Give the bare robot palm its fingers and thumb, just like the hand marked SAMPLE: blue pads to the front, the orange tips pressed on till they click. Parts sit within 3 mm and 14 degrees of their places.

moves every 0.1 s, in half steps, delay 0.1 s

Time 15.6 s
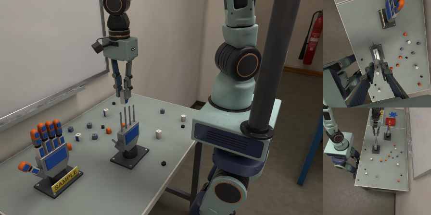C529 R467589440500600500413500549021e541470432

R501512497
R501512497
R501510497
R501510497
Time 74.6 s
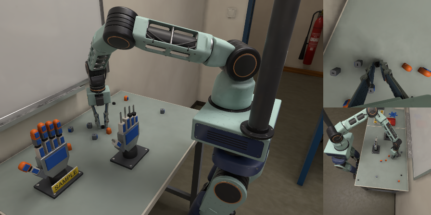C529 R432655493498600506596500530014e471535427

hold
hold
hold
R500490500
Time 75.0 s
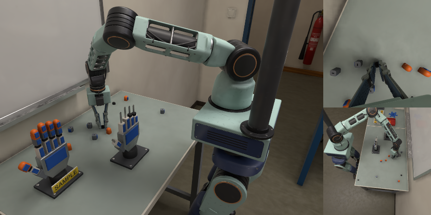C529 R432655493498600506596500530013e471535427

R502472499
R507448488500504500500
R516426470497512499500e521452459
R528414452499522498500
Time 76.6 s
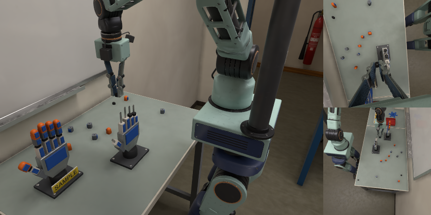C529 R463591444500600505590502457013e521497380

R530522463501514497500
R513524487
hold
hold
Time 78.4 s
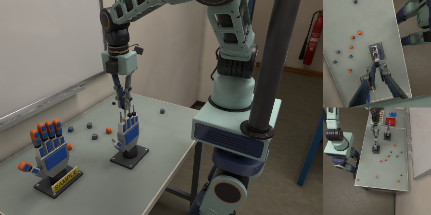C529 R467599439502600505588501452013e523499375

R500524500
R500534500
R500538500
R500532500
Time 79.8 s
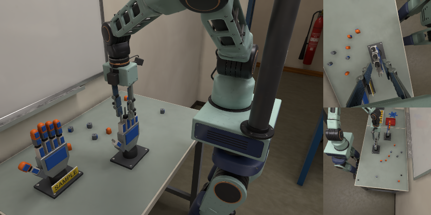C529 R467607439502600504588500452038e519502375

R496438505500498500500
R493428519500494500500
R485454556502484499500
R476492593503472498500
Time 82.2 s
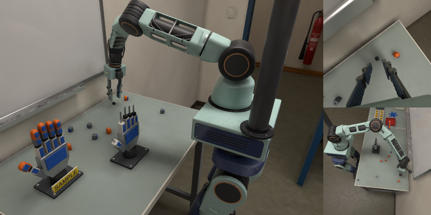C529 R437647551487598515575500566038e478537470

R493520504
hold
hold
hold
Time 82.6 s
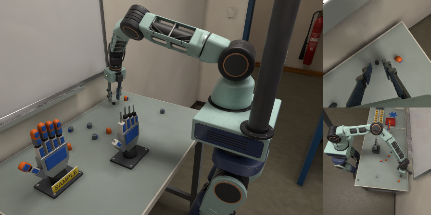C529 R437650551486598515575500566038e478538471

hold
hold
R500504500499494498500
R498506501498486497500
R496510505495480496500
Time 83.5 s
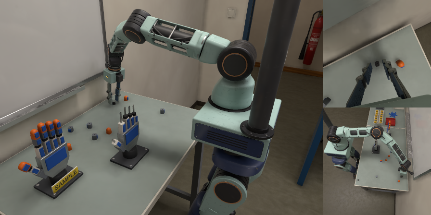C529 R436653552489599510564500577038e480544476

hold
hold
hold
R500500500500500500462
hold
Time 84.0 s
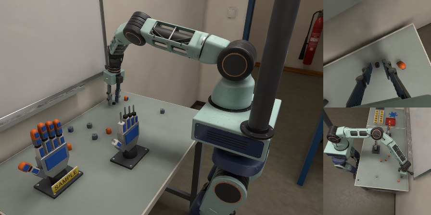C529 R435654553488599510563500577038e480544476

hold
hold
hold
hold
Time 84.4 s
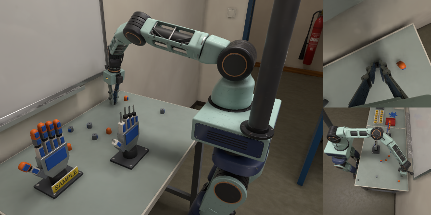C529 R435654553488599510563500577014e480545476

hold
hold
R501490497
R502474496
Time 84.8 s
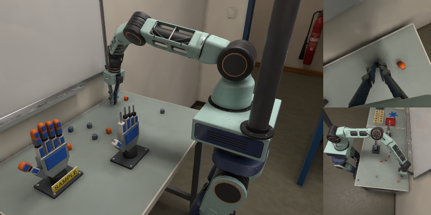C529 R436654552488599510563500577013e480544476

R507458481500504500500e495460472
R514444457500514500500e489440447
R518438430500522500500e489424423
R522440411499528498500e492424409
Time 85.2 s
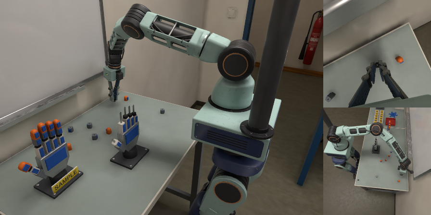C529 R437644546488599511568500573013e478531466

R524442400499532498500
R524442395498534497500
R523444398499534496500
R524444400499534496500
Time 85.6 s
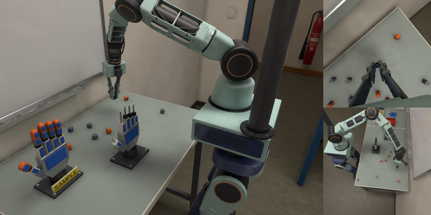C529 R442632524490599513584501555013e480515443

R525444397499534498500e524454395
R523444398499534498500e529462396
R523444398499534498500e536466396
R523442398499534498500
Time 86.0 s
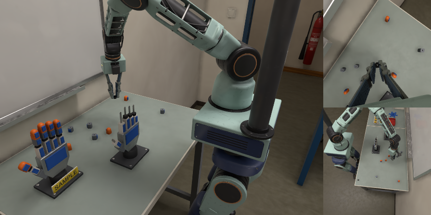C529 R447619502494599515595501532013e487505421

R523444398499534498500
R522442396498534497500
R522442396498534497500
R523444398501534497500e561492408
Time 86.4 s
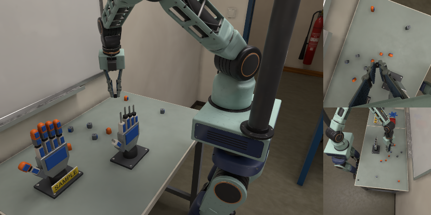C529 R452607480498599515600501508013e500499401

R523446398501534497500e562500410
R522446396499534498500e564504419
R525448394499538498500
R526458391499540498500
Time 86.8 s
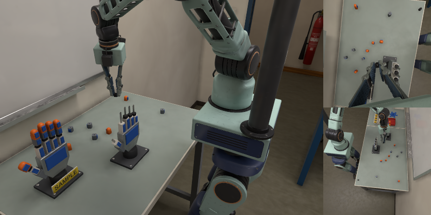C529 R457595457501599515598501483013e514499383

R525478394501538497500
R524504407501536497500
R520522433499530498500
R513530465497518499500
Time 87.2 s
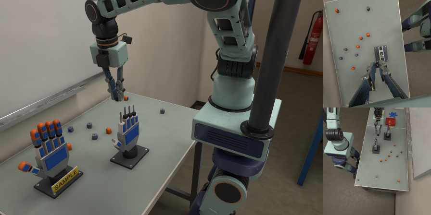C529 R463592436506599515590501456013e525504370

R505524489
R502512499500502500500
hold
hold
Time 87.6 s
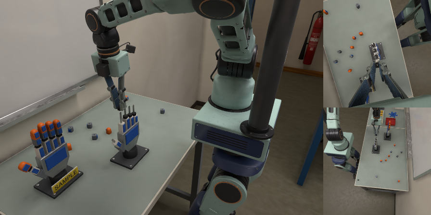C529 R464597433507599514587500452013e525505369

hold
R498502501
R500506500
R500510500
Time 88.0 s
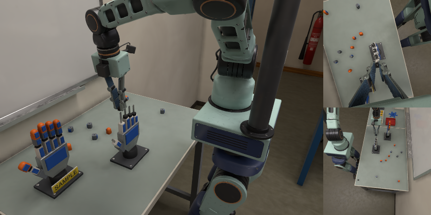C529 R464597433507599514588500452013e525505369

R500510500
R500510500
R499512498
R499510498e494510494
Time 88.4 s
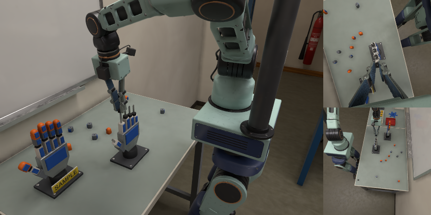C529 R464599433507599514588500452013e524506369

R500506500
hold
hold
hold
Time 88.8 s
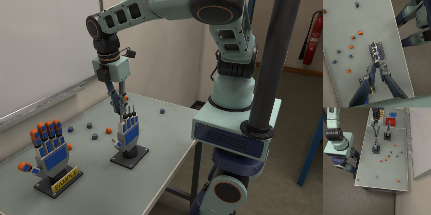C529 R464600433507599514588500452013e523507368

R500512500
R500524500
R500534500
R500538500
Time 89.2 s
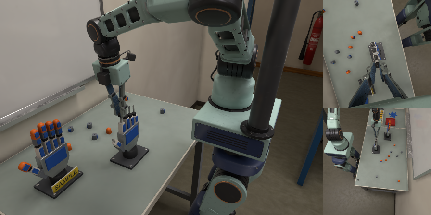C529 R464605433507599514588500452013e522509368

R500530500
R500520500500500500525
hold
hold
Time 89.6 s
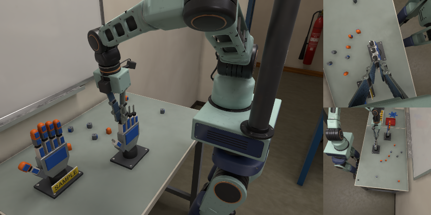C529 R464610433508599514588500452025e520510368

hold
R500500500
hold
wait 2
R498482497
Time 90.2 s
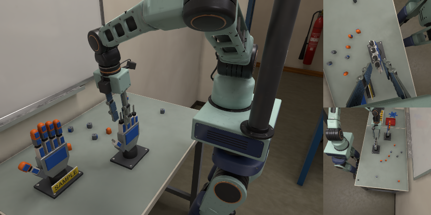C529 R464610433507599514587500452038e520510368

R497460495
R497434499e522480504
R498418511e519474511
R508430552e499468527
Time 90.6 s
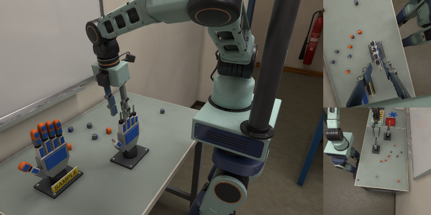C529 R464599433507599514588501452038e524506369

R519452593500502500500e476466543
R532478616497508499500e461470553
R541496615497512499500e455478555
R549516609500518500500
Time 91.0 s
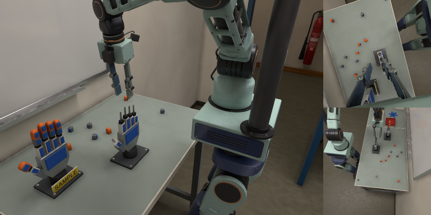C529 R469590453507599512586500448038e517499380

R558532601501522502500
R568544594499526503500
R572548586498528501500
R579554575498530501500
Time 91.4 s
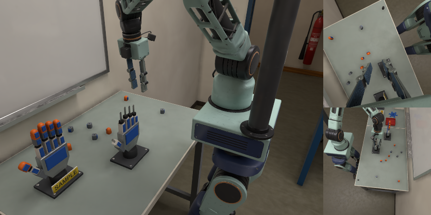C529 R480596472508599510577500436038e509497390

R588558566499532503500e455500569
R592558559498532504500e458500574
R592558551499532503500e462500583
R596562549499534503500e464502597
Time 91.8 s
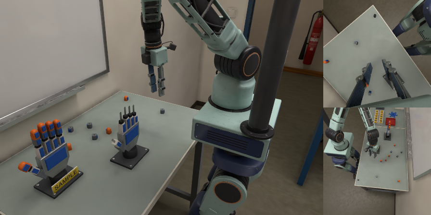C529 R501610489507600504558499419038e497496412

R596560549499534503500e467506612
R594560550501532504500e473514624
R596562549501532504500e479522634
R596560549499534503500e489530642
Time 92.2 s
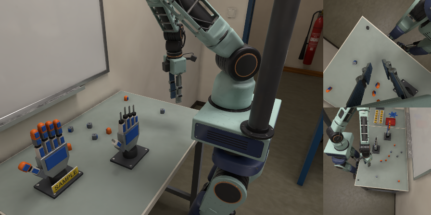C529 R521624500505600502536500407038e490499440

R594558550499534503500e499538645
R596560549501534504500e510548648
R593560549501532504500e523554641
R585558544501530504500e530560627
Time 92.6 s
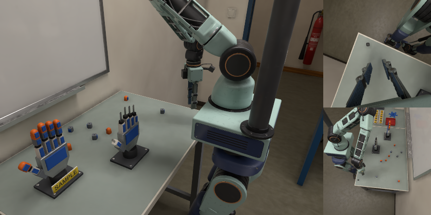C529 R542637510502600500511499401038e492510472

R569554538502526503500e532554601
R543548521501516502500
R516536509
R502520503
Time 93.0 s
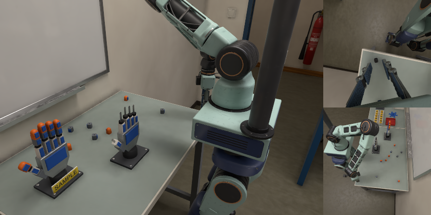C529 R555649517499600499496499400038e498519488

R500506500
R499500498502500499500
hold
hold
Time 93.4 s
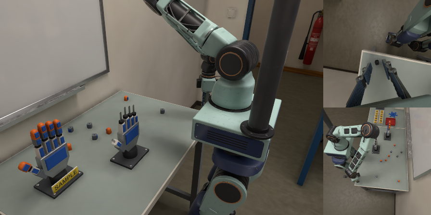C529 R555650517500600500496500400038e497520488

R501510502
R501518502
R501520502
R500518500
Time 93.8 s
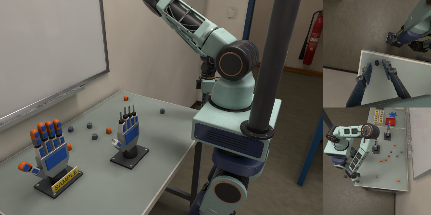C529 R555653517500600500496500400038e497522490

R500512500
hold
hold
hold
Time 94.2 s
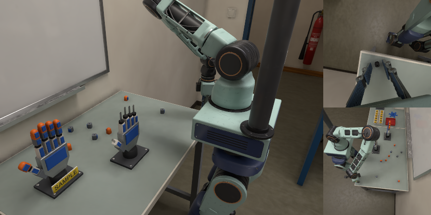C529 R555655517500600500496500400038e497524491

R500500500500500500462
hold
hold
hold
hold
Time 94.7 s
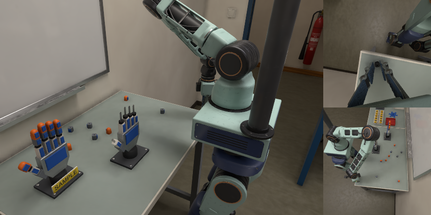C529 R555655517500600500496500400014e497524491

hold
R500490500
R499472498
R485454488501494497500
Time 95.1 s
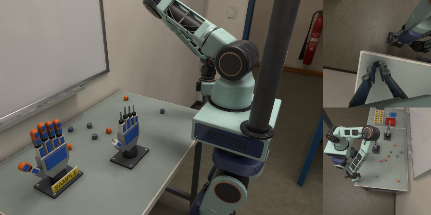C529 R555654517500600500496500400013e497523490

R464442471500488493500e467452419
R442434452501482490500e453444380
R425436439500476486500
R419440436500474486500
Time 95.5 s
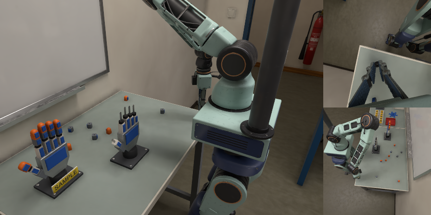C529 R545640510506600501506501400013e489509465

R419444436500474486500e478464324
R419442436502474484500e490478316
R419442436503474486500e506492318
R417444438503474486500
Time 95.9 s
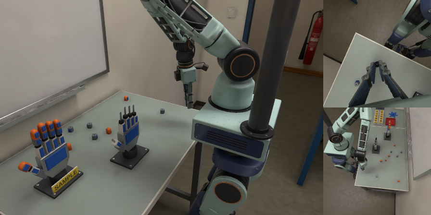C529 R527627496516599505526501403013e488503426

R417444438504474485500
R413440435506474487500
R415440434506472487500e553526363
R413440435506472487500
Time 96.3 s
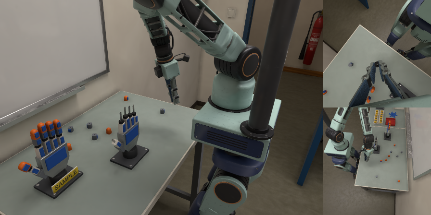C529 R512616484523597512542501409013e495505399

R413440435506474487500
R413440435508474487500
R411440432508472487500
R414442433508474487500
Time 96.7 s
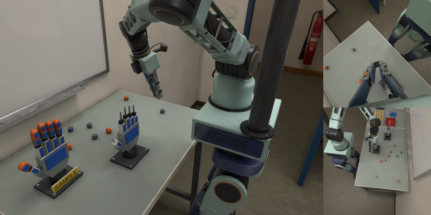C529 R491601468529592525562501422013e510512374

R410440435509474489500e528524462
R410440435509474489500e519522471
R412442434511474491500e513518479
R413452428511472491500e509520482
